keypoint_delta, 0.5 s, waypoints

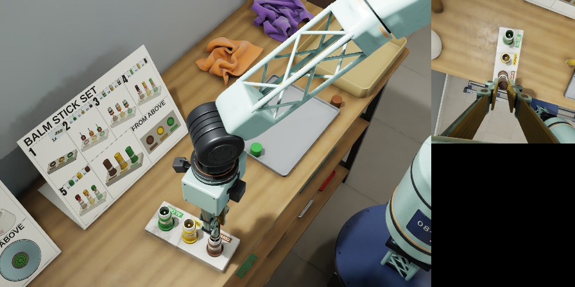R 5 1020 514, 1 100 1, 49 -1 87, 22. Camera 1194, 0 81 58, 100 -1 0

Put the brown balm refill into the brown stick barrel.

R500503501510499517489500480
